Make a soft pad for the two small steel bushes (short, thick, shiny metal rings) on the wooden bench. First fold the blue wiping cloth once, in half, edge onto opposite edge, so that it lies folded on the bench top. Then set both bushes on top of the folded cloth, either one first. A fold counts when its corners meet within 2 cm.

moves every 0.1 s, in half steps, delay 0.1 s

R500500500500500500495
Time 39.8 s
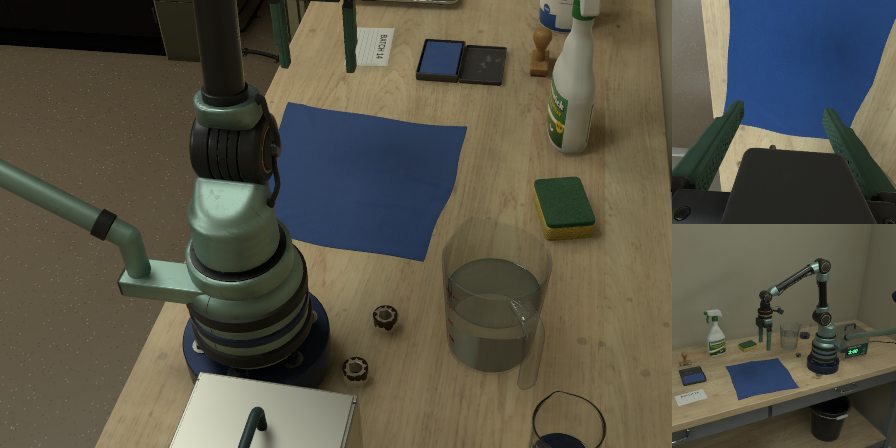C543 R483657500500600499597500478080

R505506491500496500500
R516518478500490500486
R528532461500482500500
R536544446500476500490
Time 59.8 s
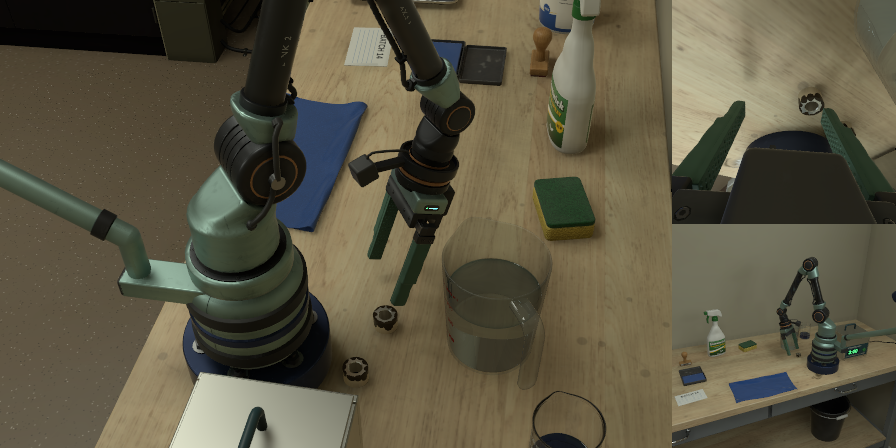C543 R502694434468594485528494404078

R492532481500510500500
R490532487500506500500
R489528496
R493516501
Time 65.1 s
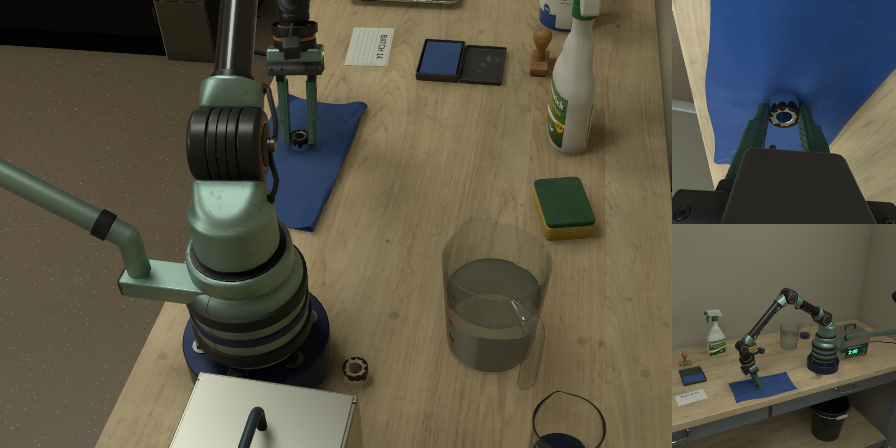C543 R472700516497593464600500491029

hold
R501484507
R502460516500500500506
R512438516501500502500
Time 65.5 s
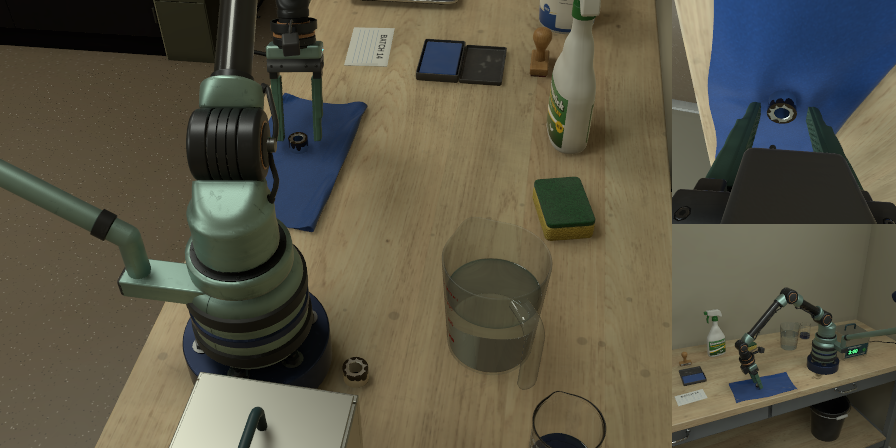C543 R472696517497593464600500491048

R529428508504500502504
R555448482508498504500
R577476455511498507506
R584492442513498507500
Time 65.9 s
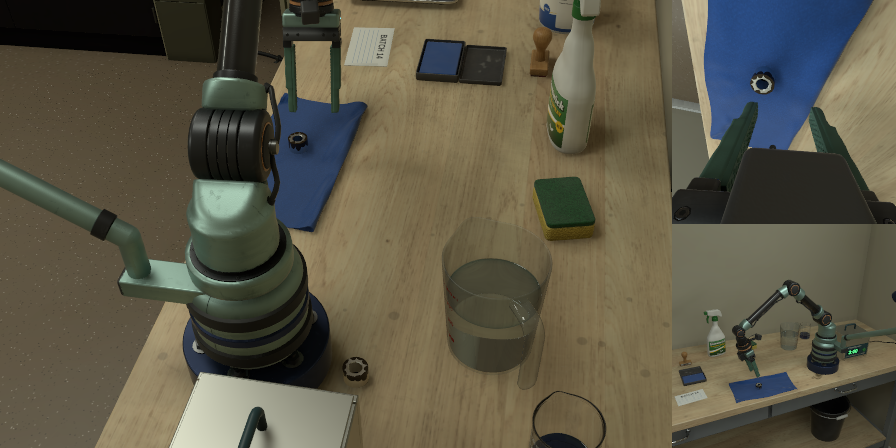C543 R481686515494595469600503492058

R583498440512496506504
R583498440514496505500
R584498442514496505506
R584498442514496502500
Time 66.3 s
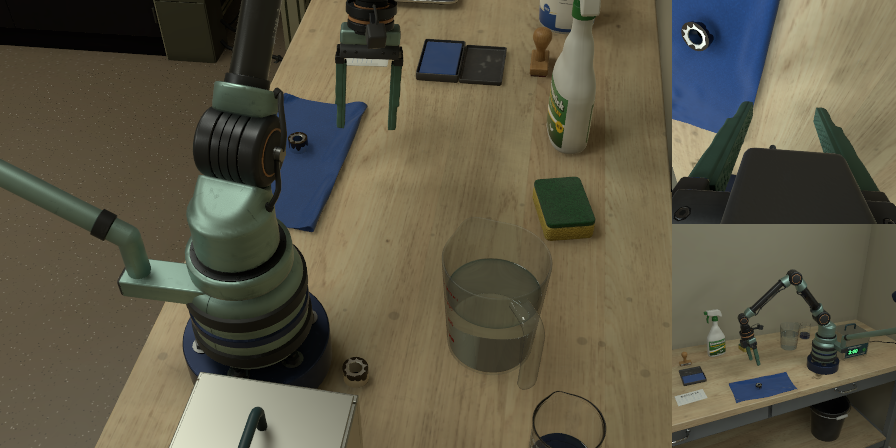C543 R503685500491598480600509496068

R582498443513496500504
R582498443513496500500
R584498442513496497505
R584500442512496496500
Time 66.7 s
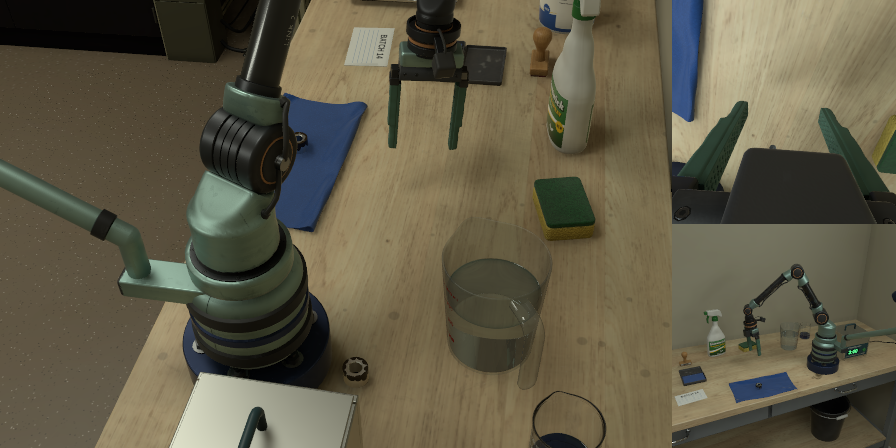C543 R522684486492599490600508499077

R587500442511496494500
R589504445509496495500
R589506448506496495503
R587510449506498495500
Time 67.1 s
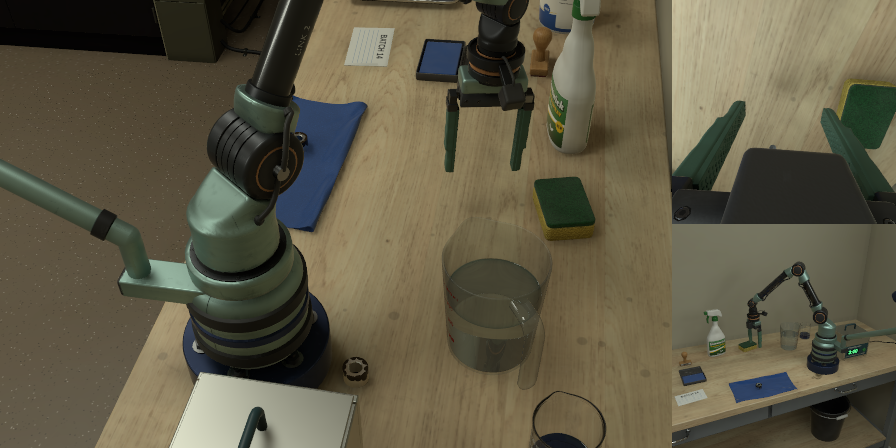C543 R539685475495600496600505502080

R586514451505500493500
R583516453503500495500
R576514458502500496500
R561512468
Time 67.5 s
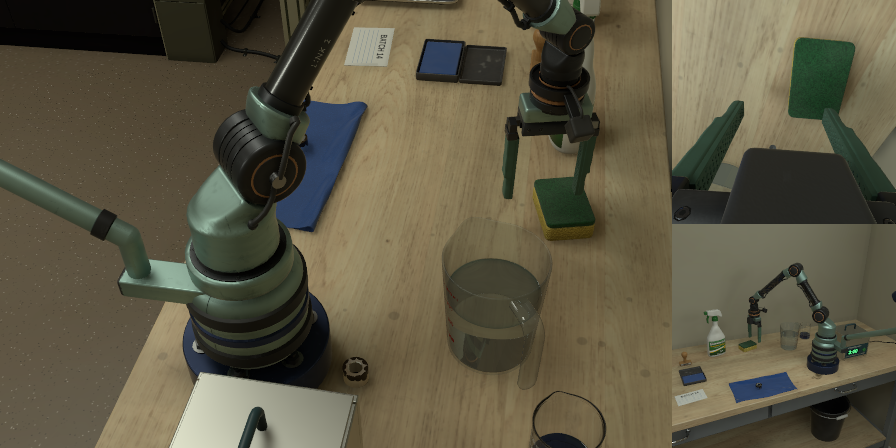C543 R557687464498600499600502503080

R543510477500500497500
R521504488
hold
hold
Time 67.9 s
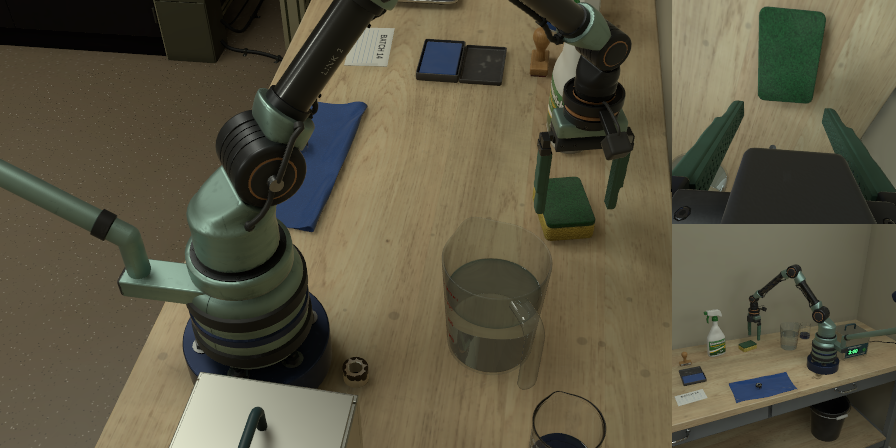C543 R565689459499600500600501503080

hold
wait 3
R500502503
hold
R500500500
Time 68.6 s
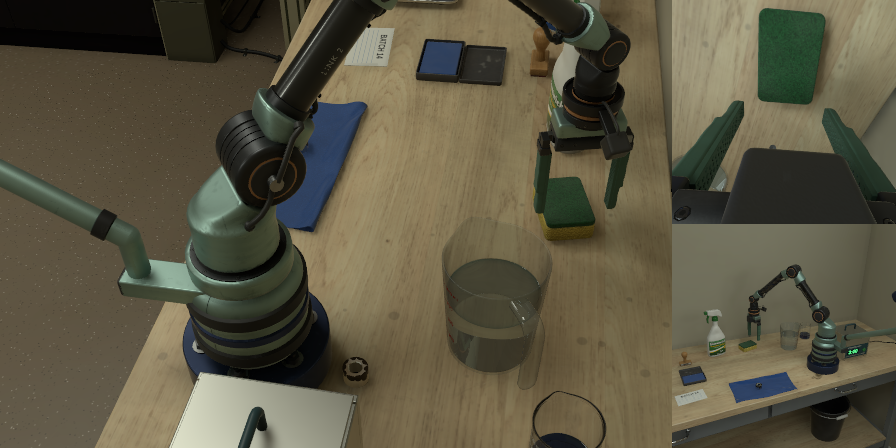C543 R564689460499600500600501503080

hold
R500502500500500500500
R499514506
R499530508502498499500
R499542508
R499546506
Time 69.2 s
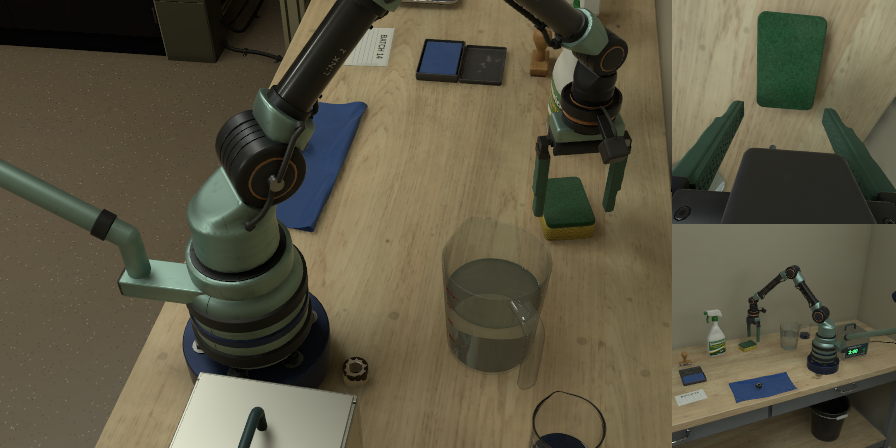C543 R564692461500600500600500503080

R501542504
R500532503
R500516500
hold
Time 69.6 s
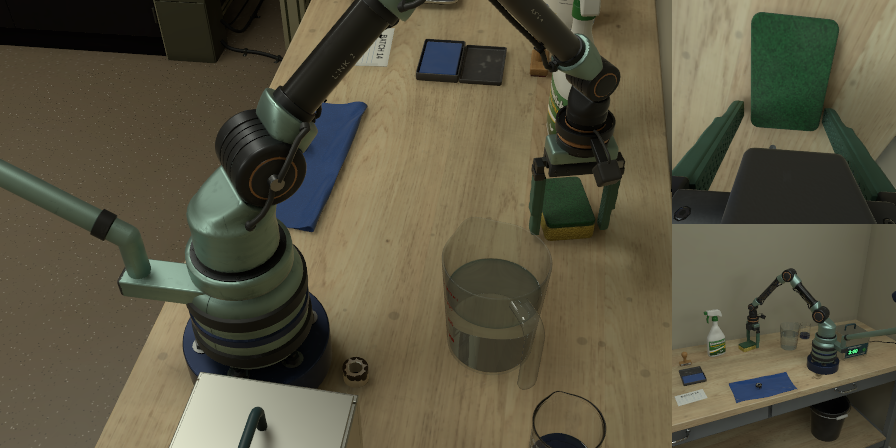C543 R564702462500600500600500504080

hold
R500500500500500500473
hold
hold
hold
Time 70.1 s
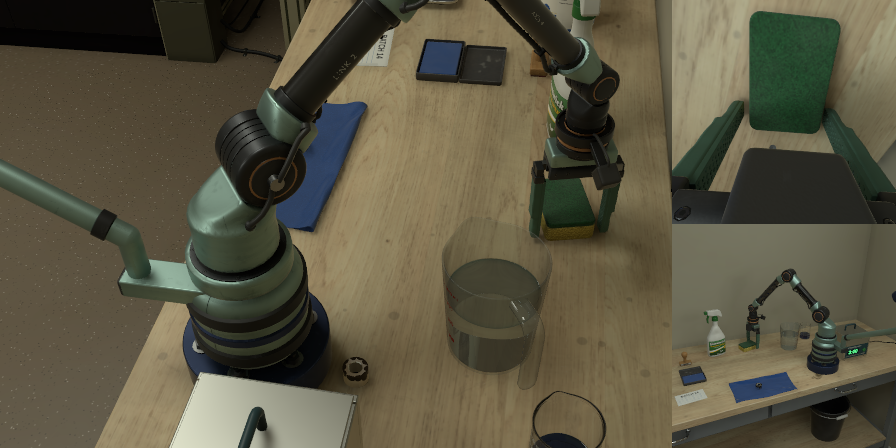C543 R564702462500600500600500504076

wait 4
R498500501500500500490
R498498501500502500490
R494484505500504500490
R488470507500510500490
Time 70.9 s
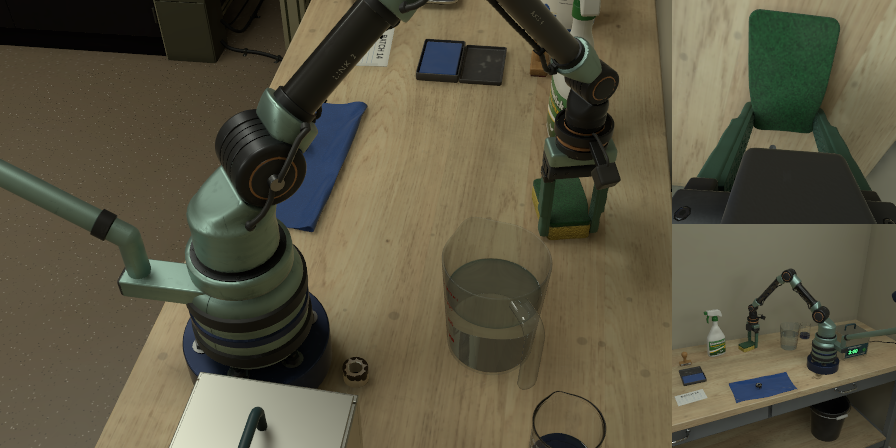C543 R564701462500600500600500503047

R480466513500518500500
R471472518500524500500
R468486520500528500500
R466496522500530500500
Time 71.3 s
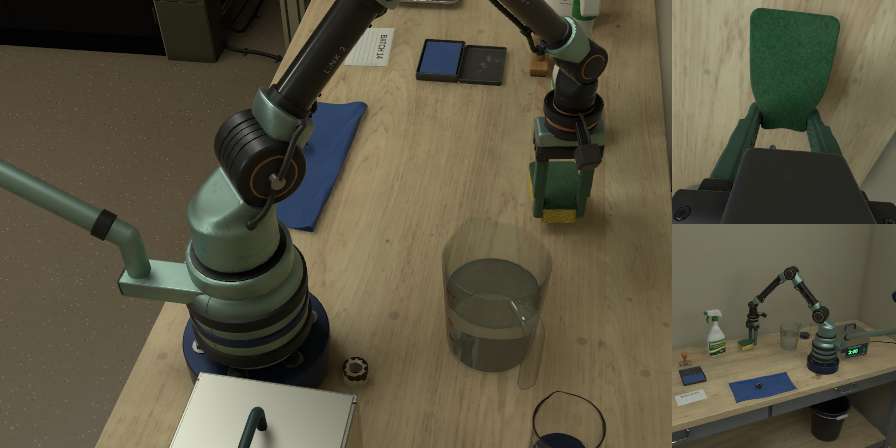C543 R560695465500600500600500491043

R466500522500530500496
R466502522500530500509
R470502521498530501500
R483500514498518501500
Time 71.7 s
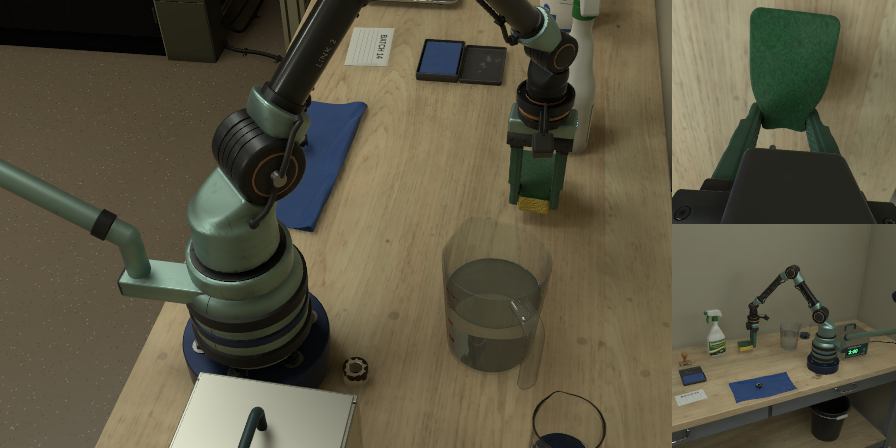C543 R552695469501600500595500468041

hold
R499500498500500500500
hold
R500500500
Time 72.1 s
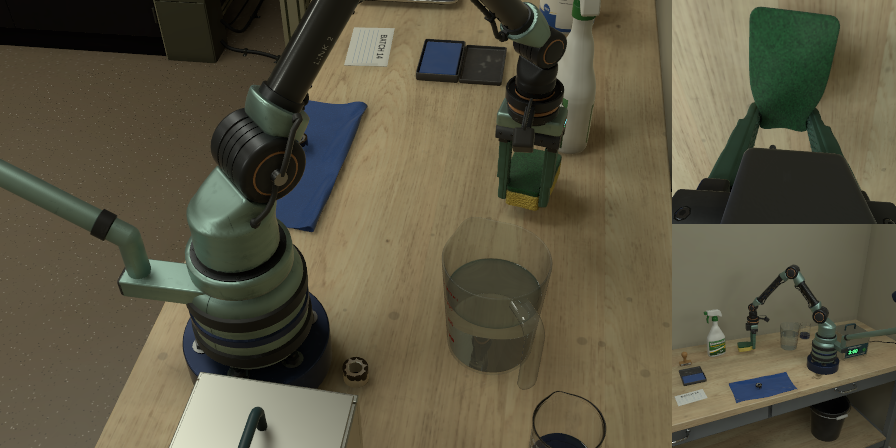C543 R550695471500600500592500461044

R500500500
R497500502500506500500
R491502505500512500500
R486504508500518500500
R483504511500524500500
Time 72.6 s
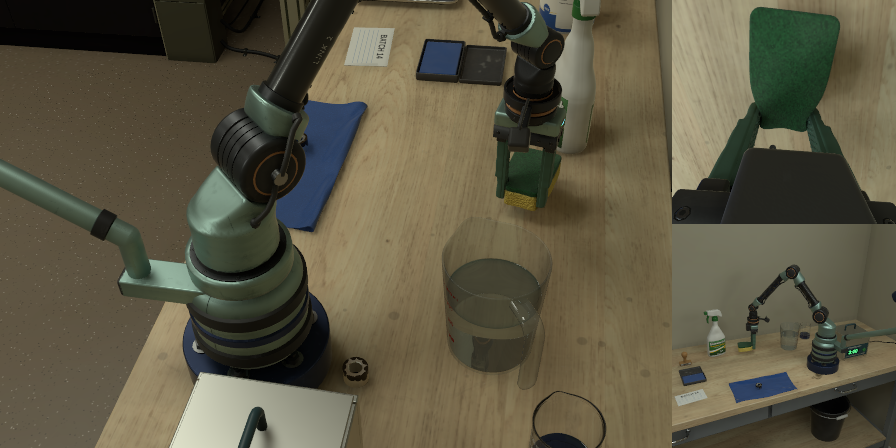C543 R549695471500600500590500457044

R483504511500528500500
R481506512500528500500
R483506514500528500500
R483504511500526500500
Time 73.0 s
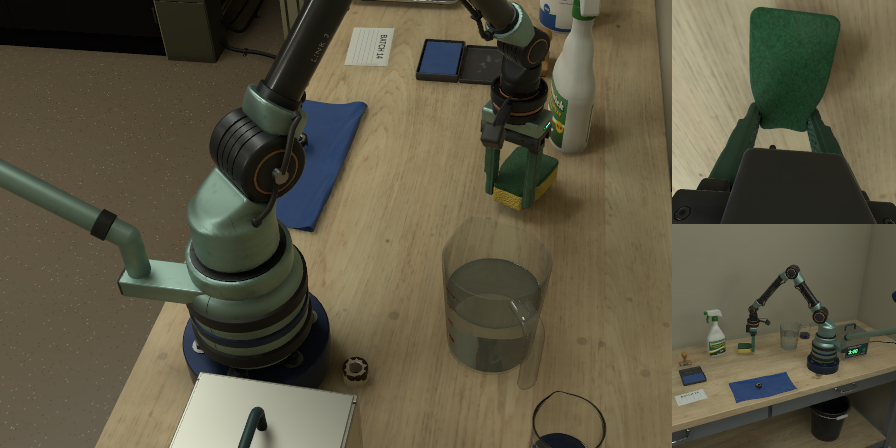C543 R545696474500600500578500438044

R483508511500526500500
R483512511500524500500
R486520508500518500500
R491526505500512500529
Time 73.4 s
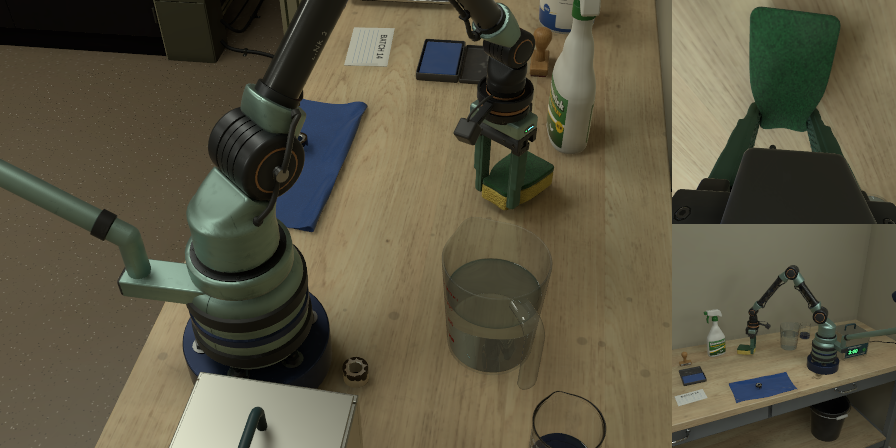C543 R542698476500600500566500425044

R497520502
R500508500500502500500
hold
hold
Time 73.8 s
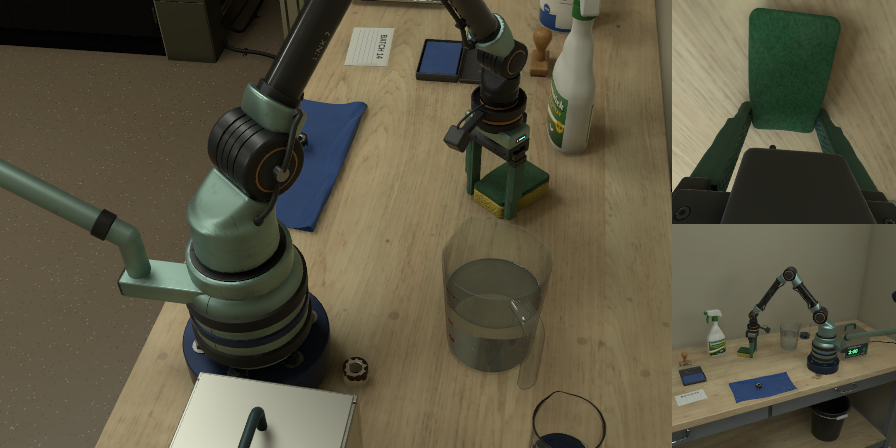C543 R541702477500600500562500422073

R501500502503500495500
R501500502507500492500
R500500500510500487500
R501500502514500482500
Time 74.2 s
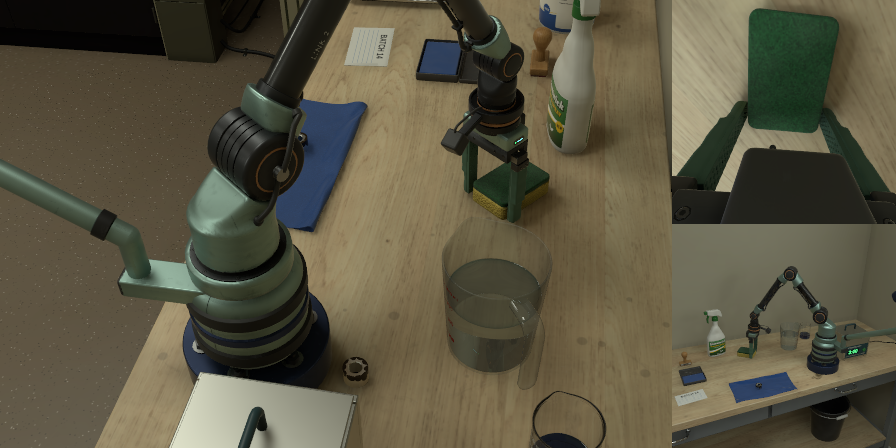C543 R541702477504600503562500421073

R502500503517500479500
R502500503517500479500
R503500500517500479500
R503502500517500479500
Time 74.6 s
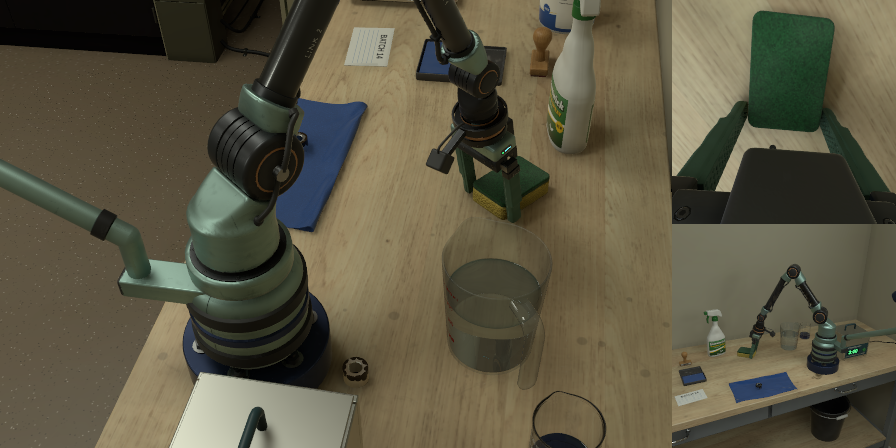C543 R541702478518597514562500421073

R501502502515500480500
R501500502515500480500
R501500502513500485500
R501500502507500489500
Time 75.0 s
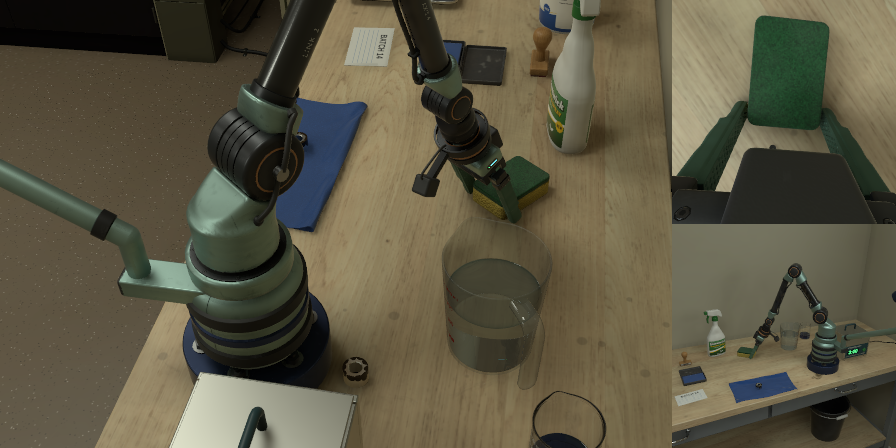C543 R542702478532591526562500421073

R500500500503500495500
hold
R500500500
hold
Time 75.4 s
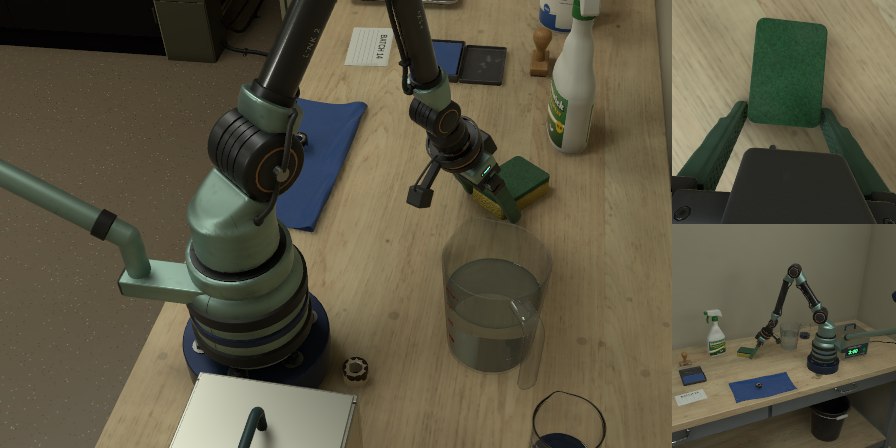C543 R542702478537588529562500421073

R501500502500500500493
R504500502
R504500502
hold
R501500502
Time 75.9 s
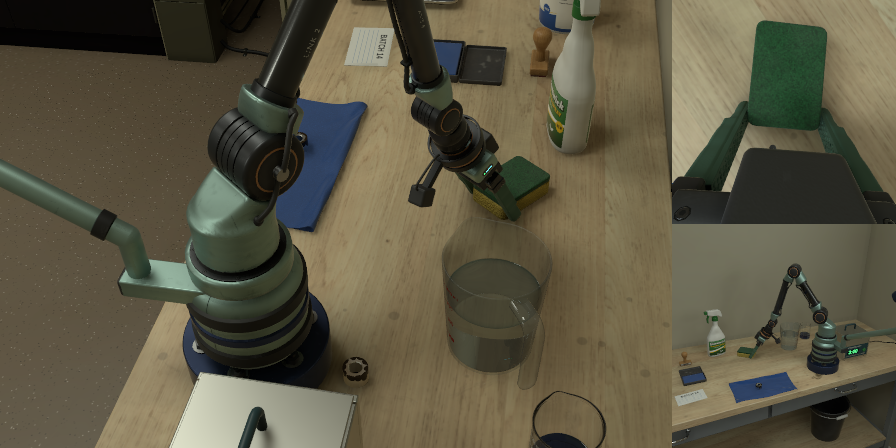C543 R542702478537588529562500421066

R501500502500500500471
hold
hold
hold
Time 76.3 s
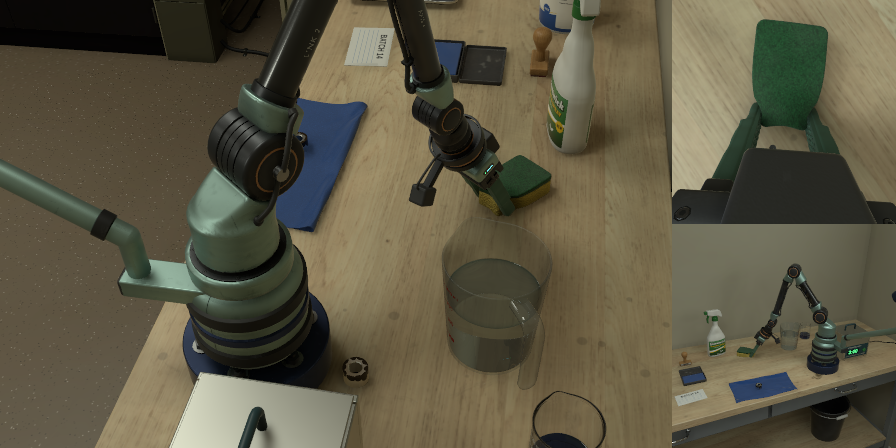C543 R543702478537588529562500421040

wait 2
R492484493501504504500
R482468486499510508500
R478454482498516514500
R474448480496520521500
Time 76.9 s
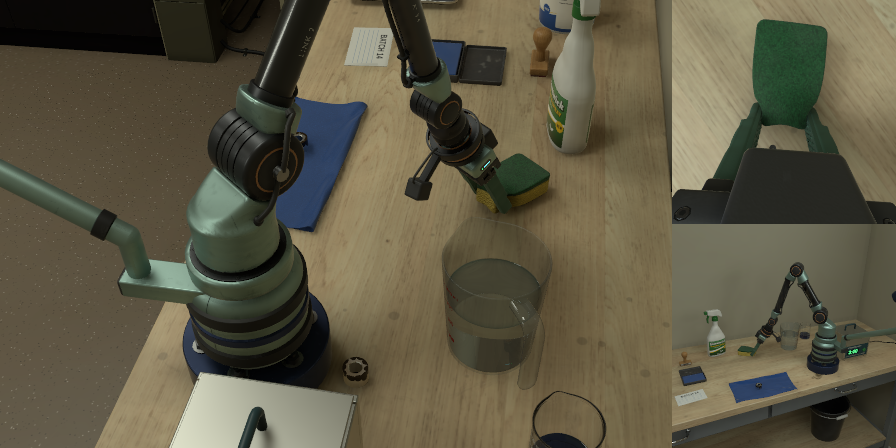C543 R541699477535589528559502419040

R473454478496524521500
R470466478496526521500
R470478478494528522500
R471484479493528521500
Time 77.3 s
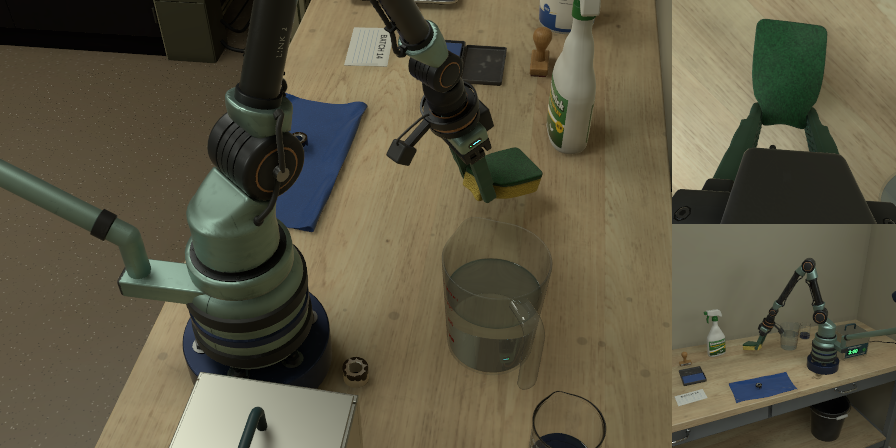C543 R534689472525595520543507410040

R471488479493528521500
R472490481492528519500
R472494481492528519500
R471496479491530517500
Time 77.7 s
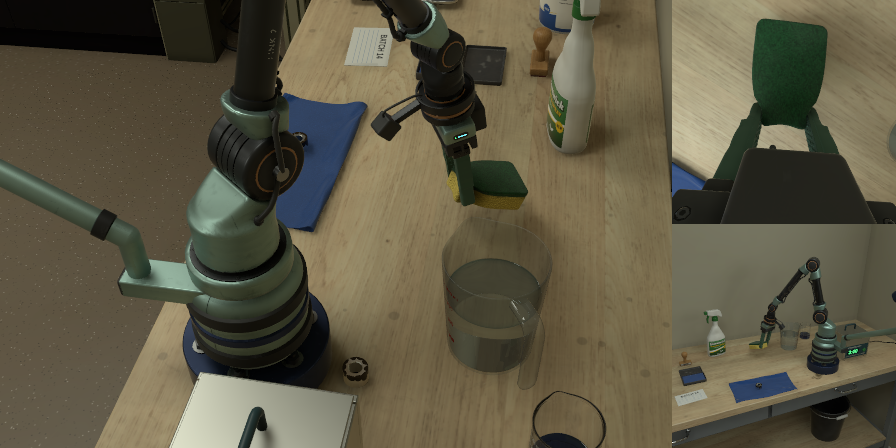C543 R528686468513599511522508403040

R471496479491530517500
R471496479490530516500
R471496479488530514500
R471494479487530515500
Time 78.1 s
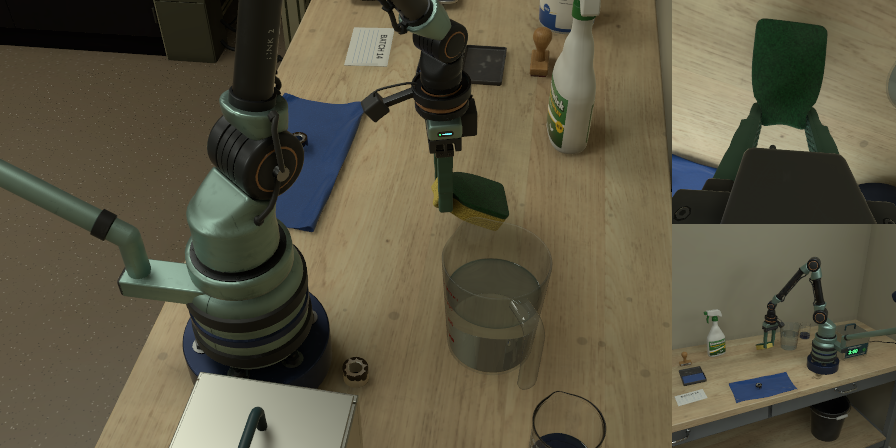C543 R522685463502600502498502400040

R472494481485528514500
R471496479485528514500
R472496477484530512500
R473496478484530512500
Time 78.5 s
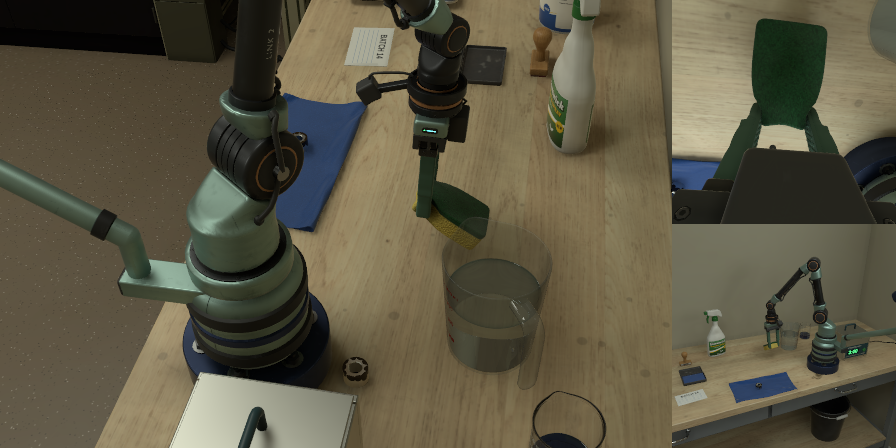C543 R514684458489599491474488404040

R473496478483528511500
R472496477483528511500
R472496477482528509500
R472498477483528508500
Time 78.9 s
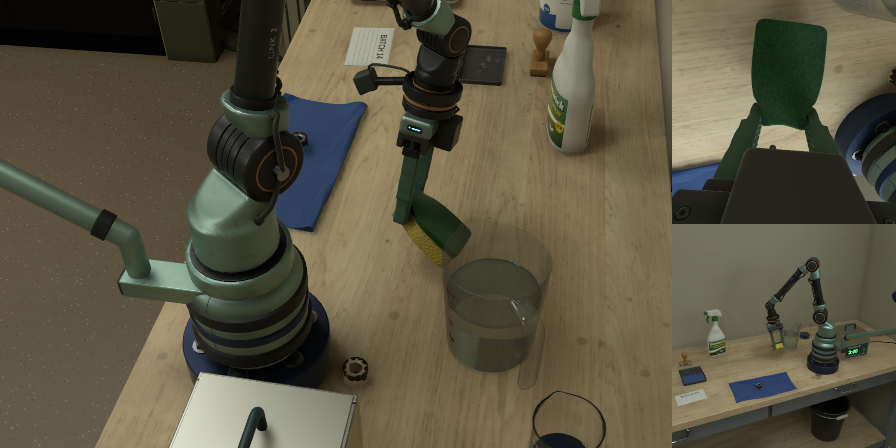C543 R509683454480596483457476413040

R472498474482526506500
R472498471482526506500
R472500471482526506500
R471502469482526506500
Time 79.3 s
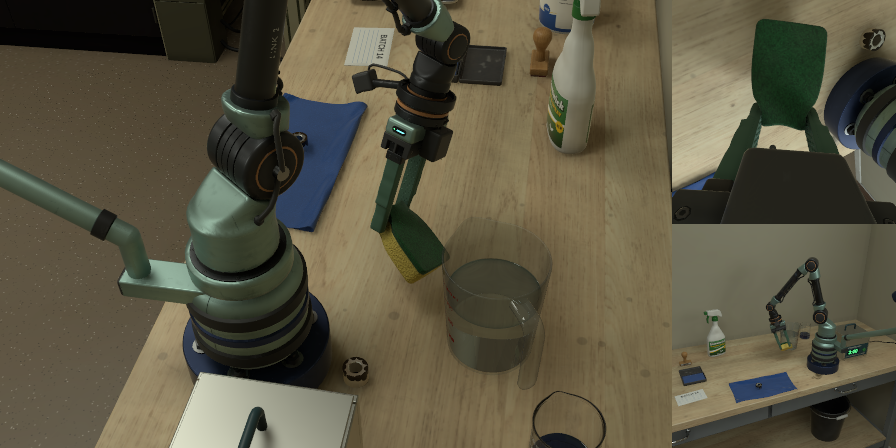C543 R503682448470592476442462428040

R470504468481526505500
R470504468482526504500
R470506465484526505500
R472506464484524505500
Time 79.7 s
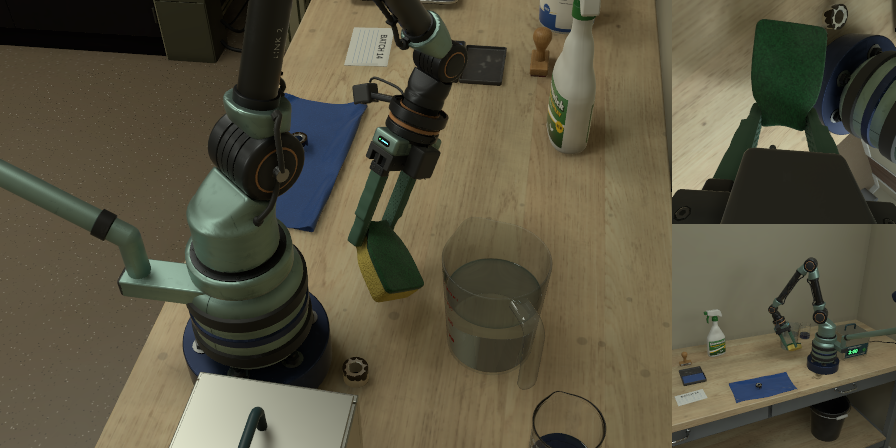C543 R495683440460587470430450449040

R470506465485524504500
R471506467487522503500
R478506472490518503500
R485504481492512503500
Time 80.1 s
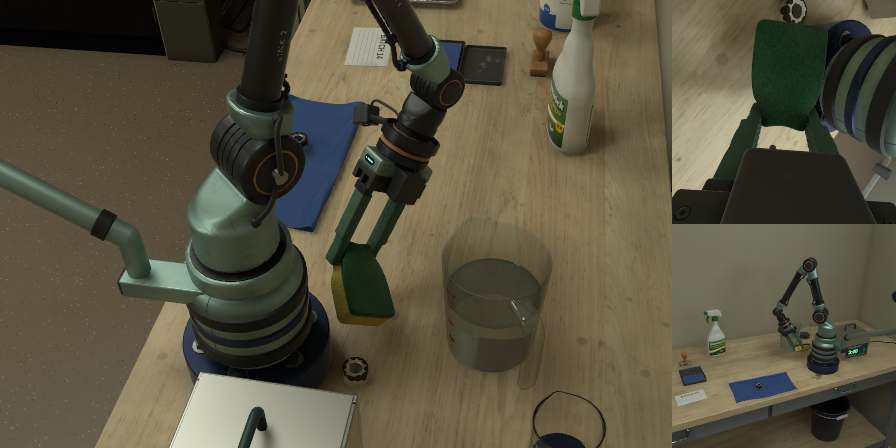C543 R490685433453583469425444465040

R493502491495506504500
hold
hold
hold
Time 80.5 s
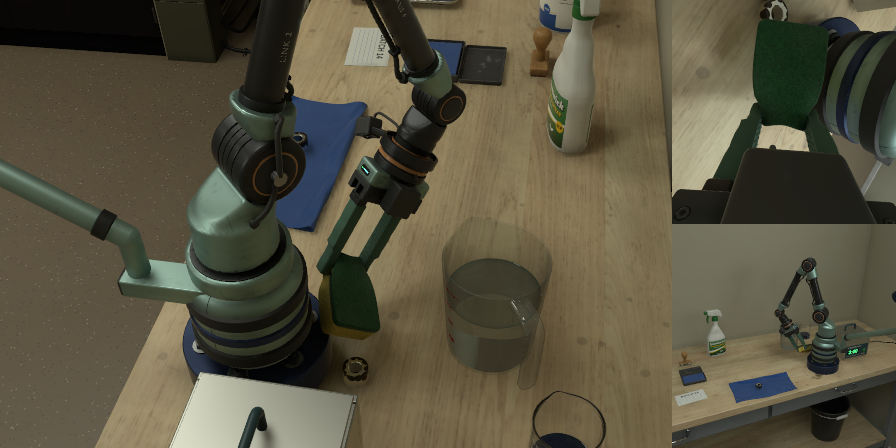C543 R488685431449580469424441472040

R500500497500504497500
R501500492500510497500
R501500489499512498500
R501500489499512498500
R501500492499512498500
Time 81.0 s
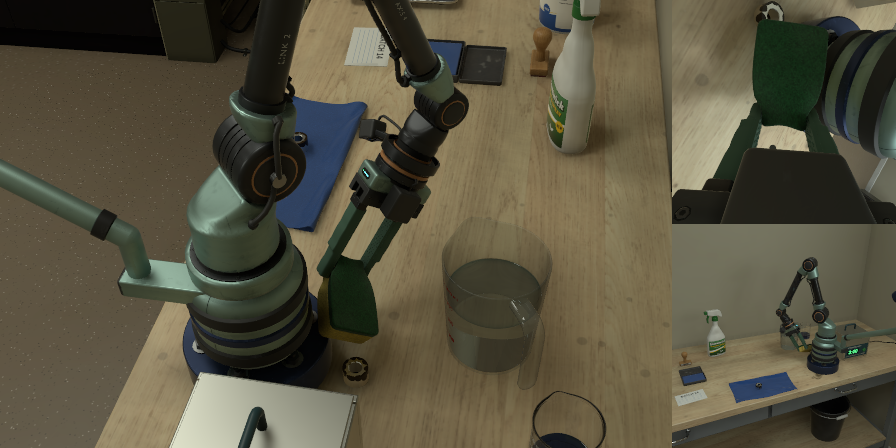C543 R488685429448581473422442478040

R501500492499512498500
R503502490499512498500
R503502490499512498500
R501500492498510501500
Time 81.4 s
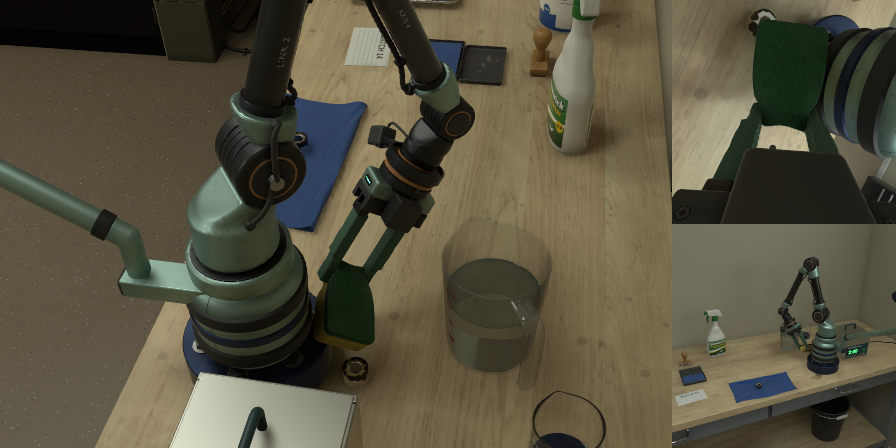C543 R488685427447581476419443485040

R501500492500510500500
R503502490499510498500
R502502493500508500500
R502502493500508500500
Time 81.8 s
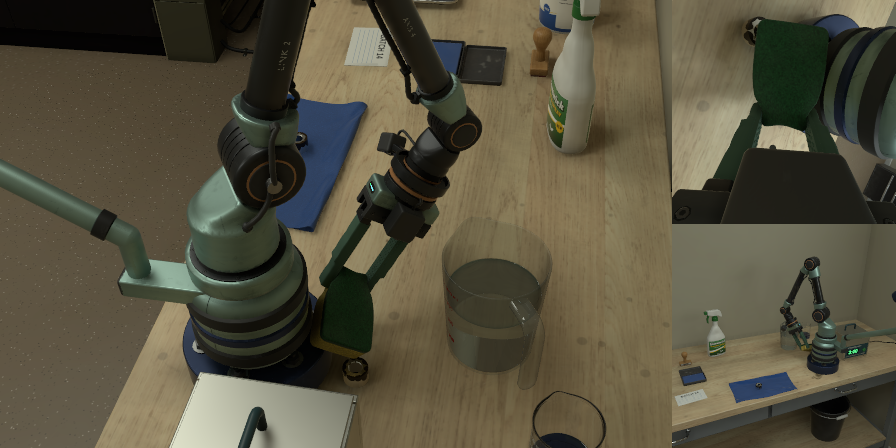C543 R489686425445581481418443492040

R503502490500510500500
R501502492500510500500
R502500493500508500500
hold
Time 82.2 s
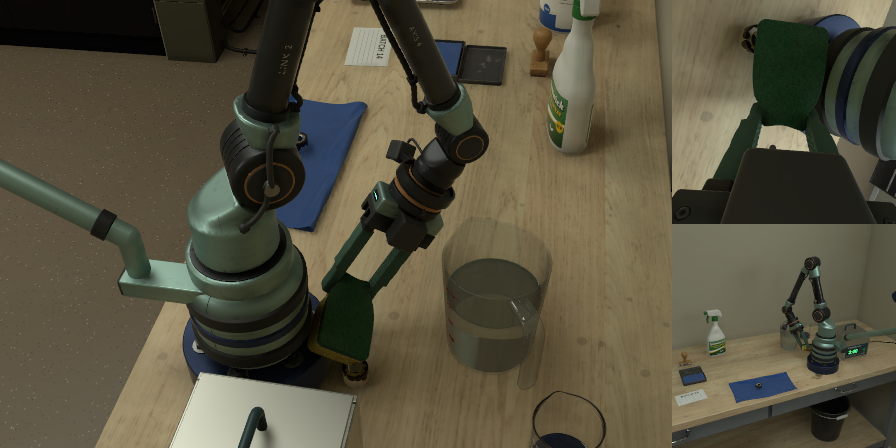C543 R489686423444581485418443497040

hold
hold
hold
hold
R500508500
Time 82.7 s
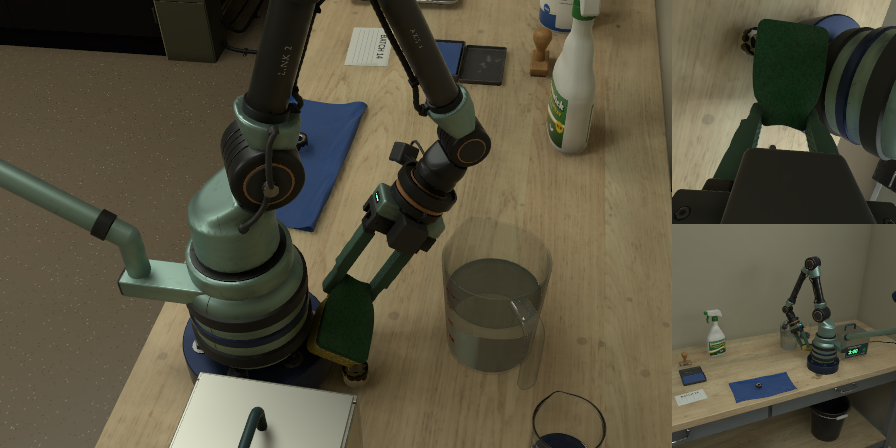C543 R489686423444581485418443499040

R500516500
R500518503
R498518504500496500500
R498518507500494500500
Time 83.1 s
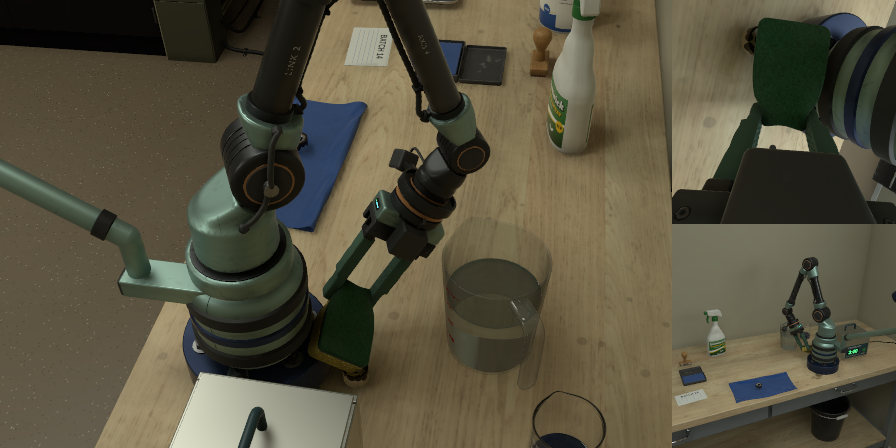C543 R489689423444581485418443498040

R498516507500492500500
R501514507502492499500
R499512506502494499500
R500508503
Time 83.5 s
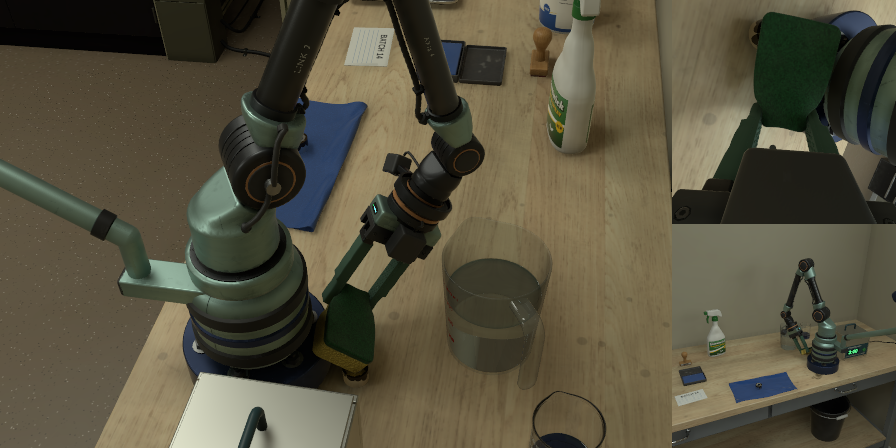C543 R489693425445581481418443493040

hold
hold
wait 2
R500502503500496500500
R499502506500492500500
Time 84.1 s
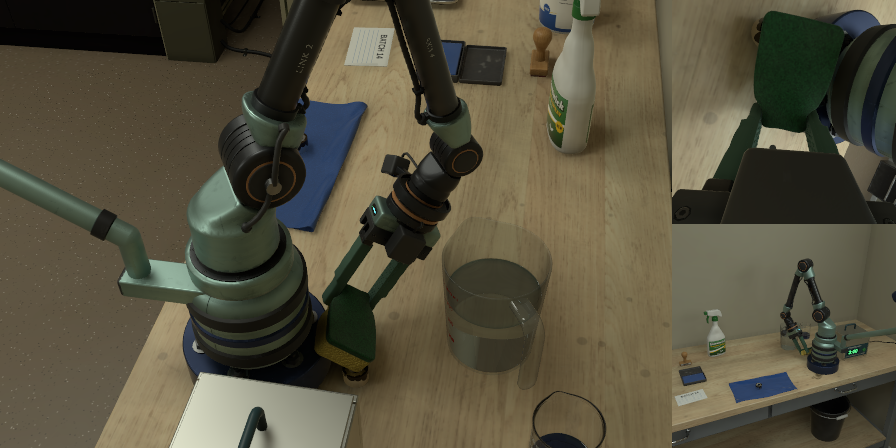C543 R489693425445581481418443493040

R499502508502490499500
R499502511502488499500
R500502513500486500500
R500502516501486502500
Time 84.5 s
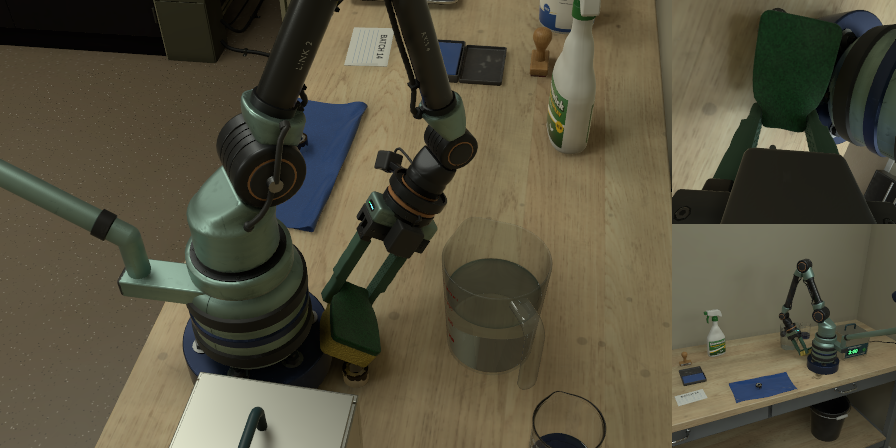C543 R489693427447582478419443487040

R498500517501484502500
R496500518500484500500
R496500518500484500500
R496500518503482500500
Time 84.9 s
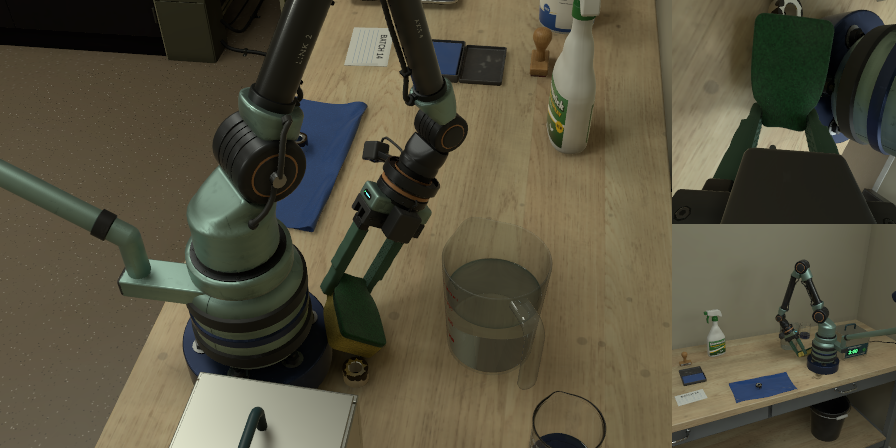C543 R488694431450581470421443476040

R494500518503482500500
R494500518500482500500
R494500518500482500500
R494500518500482500500
